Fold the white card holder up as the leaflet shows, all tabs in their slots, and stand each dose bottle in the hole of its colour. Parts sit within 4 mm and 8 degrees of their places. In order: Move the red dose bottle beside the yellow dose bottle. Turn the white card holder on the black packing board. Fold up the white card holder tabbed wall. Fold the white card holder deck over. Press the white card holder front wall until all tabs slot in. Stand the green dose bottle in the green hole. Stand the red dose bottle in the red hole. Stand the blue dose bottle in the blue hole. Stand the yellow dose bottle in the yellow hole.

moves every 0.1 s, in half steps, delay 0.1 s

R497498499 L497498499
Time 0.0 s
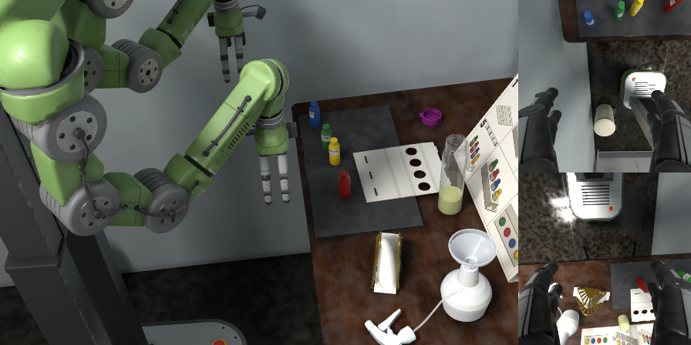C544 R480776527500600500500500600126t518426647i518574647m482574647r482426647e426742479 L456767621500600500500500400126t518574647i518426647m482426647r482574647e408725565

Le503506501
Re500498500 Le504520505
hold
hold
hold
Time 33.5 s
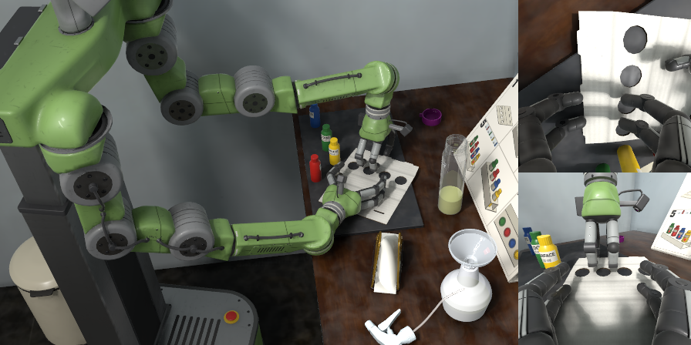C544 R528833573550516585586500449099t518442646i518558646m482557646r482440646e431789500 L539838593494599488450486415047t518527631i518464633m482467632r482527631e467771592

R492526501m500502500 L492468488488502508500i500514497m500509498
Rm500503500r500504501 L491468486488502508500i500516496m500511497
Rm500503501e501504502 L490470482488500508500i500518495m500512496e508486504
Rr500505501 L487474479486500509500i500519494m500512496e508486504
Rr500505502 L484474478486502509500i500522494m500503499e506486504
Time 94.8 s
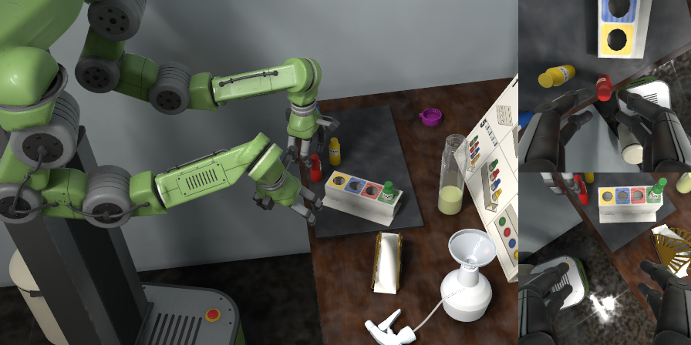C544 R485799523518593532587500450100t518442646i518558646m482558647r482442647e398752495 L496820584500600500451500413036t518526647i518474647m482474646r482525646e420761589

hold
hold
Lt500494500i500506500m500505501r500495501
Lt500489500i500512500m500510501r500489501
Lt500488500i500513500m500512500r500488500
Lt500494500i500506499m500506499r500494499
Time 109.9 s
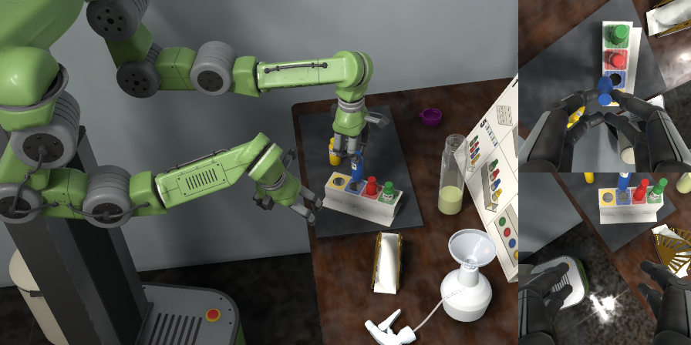C544 R485799523518593532587500450100t518442646i518558646m482558647r482442647e398752495 L523808569499600502451501413013t518515646i518485647m482491644r482507644e448744582

L491514480503500501500
L495512491
L497510497
L499510498
L499510496
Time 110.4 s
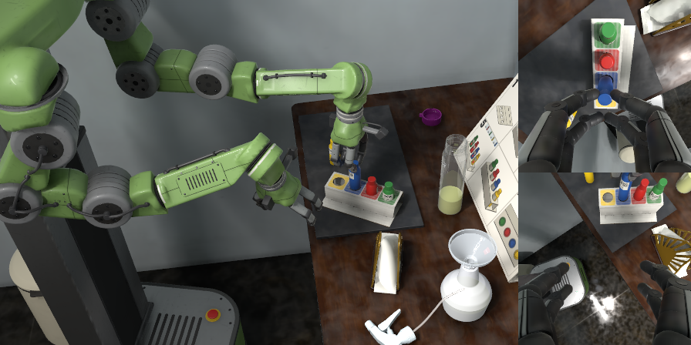C544 R485799523518593532587500450100t518442646i518558646m482558647r482442647e398752495 L521811565498600503451502413013t518515646i518485647m482491644r482507644e447745580

L497506499
hold
hold
hold
L497512499
L497524497
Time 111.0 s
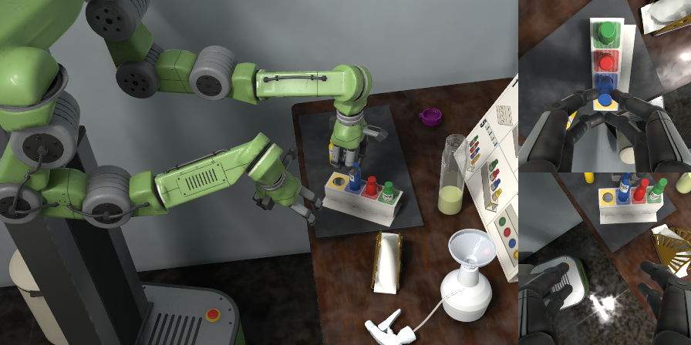C544 R485799523518593532587500450100t518442646i518558646m482558647r482442647e398752495 L521812565498600503451502413013t518515646i518485647m482491644r482507644e448746580

L497530497
L497528497
L497522499
L498514501
L498506501
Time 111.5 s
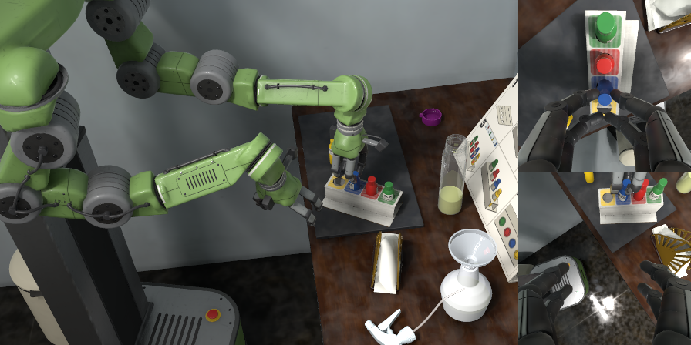C544 R485799523518593532587500450100t518442646i518558646m482558647r482442647e398752495 L521819565498600503451502413013t518515646i518485647m482491644r482507644e448749579

Li500508497m500501499r500499499
Lt500493498i500510497m500503499r500497499
Lt500492497i500511496m500504498r500496498
Lt500494498i500509497
Lt500498499i500503499m500501500r500499500
Lt500501500i500499500m500499500r500501500
Lt500502500i500498500m500498500r500502500
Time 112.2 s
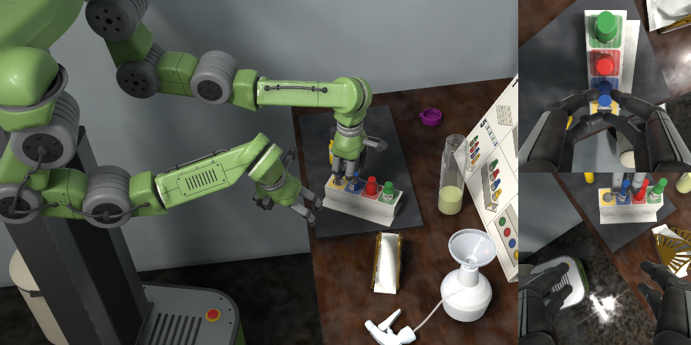C544 R485799522518593532587500450100t518442646i518558646m482558647r482442647e398752495 L521820565498600503451502413013t518514646i518486646m482493644r482506643e448749580

Lt500502500i500498500m500497500r500503500
Lt500503500i500497500m500496500r500504500
Lt500506500i500494500m500492501r500509501
Lt500509500i500491500m500487502r500514502
Lt500507500m500488502r500514502
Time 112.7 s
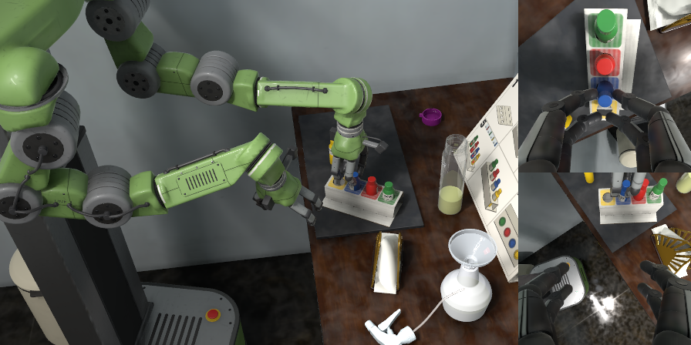C544 R485799523518593532587500450100t518442646i518558646m482558647r482442647e398752495 L521820565498600503451502413021t518519646i518482647m482488644r482511644e448749580

Li500495500m500491502r500510502
Lm500495501
Lr500503501
L498494501m500498500
L498476501
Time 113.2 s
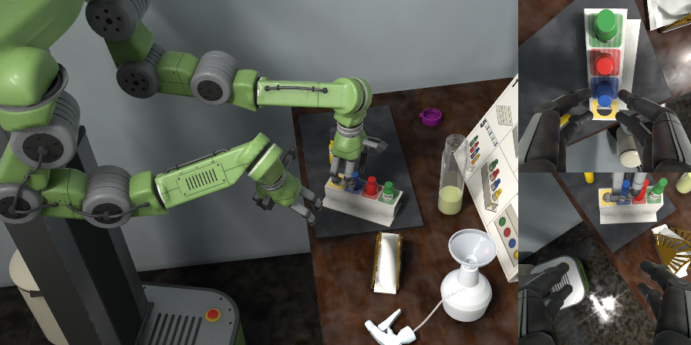C544 R485799523518593532587500450100t518442646i518558646m482558647r482442647e398752495 L521820565498600503451502413035t518526646i518474647m482475646r482525646e448749580

L496458508
L488456534
L475466563497500499500
L468478587
L465488598497500499500
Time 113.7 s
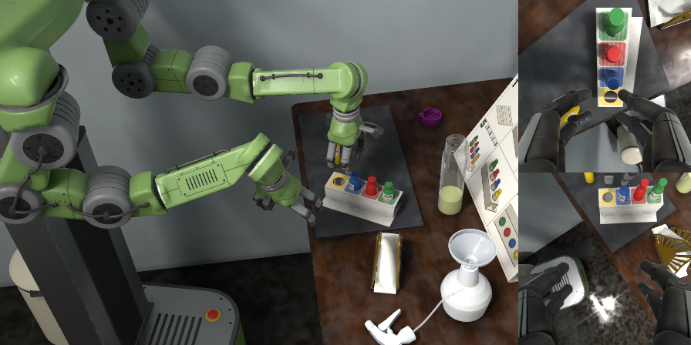C544 R485799522518593532587500450100t518442646i518558646m482558647r482442647e398752495 L519812571499600502451501413035t518526646i518474647m482474646r482526647e444747583

L465492604e464514537
L466494600500498500500e469514534
L474496578500498500500
L481500555500500500500
L489500529
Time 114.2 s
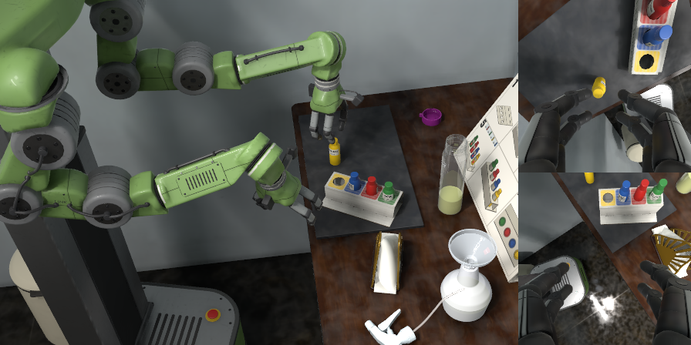C544 R485799523518593532587500450100t518442646i518558646m482558647r482442647e398753495 L511810596500600500451500413035t518526646i518474647m482474646r482526647e434750592

hold
hold
hold
hold
L500516494
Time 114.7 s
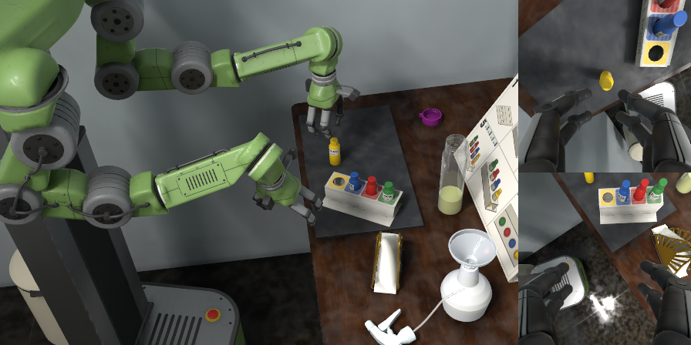C544 R485799523518593532587500450100t518442646i518558646m482558647r482442647e398753495 L510811600500600500451500413035t518526646i518474647m482474646r482526647e433750593

L500534487
L498544488
L497542492
L497526497
hold
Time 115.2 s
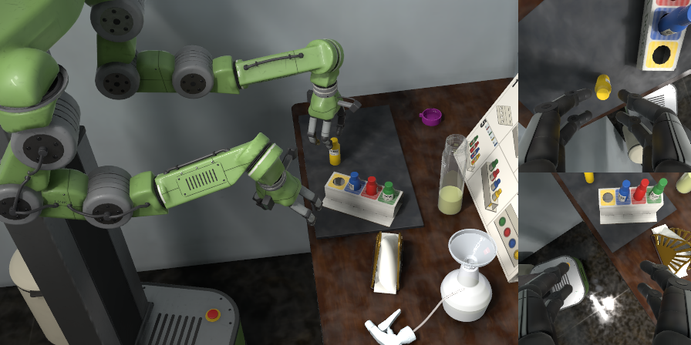C544 R485799523518593532587500450100t518442646i518558646m482558647r482442647e398753495 L510819598500600500451500413035t518526646i518474647m482474646r482526647e434753592

L497498499
hold
Lt500498500i500503500m500502500r500497500
Lt500492500i500509500m500508500r500492500
Lt500489500i500512500m500512500r500488500
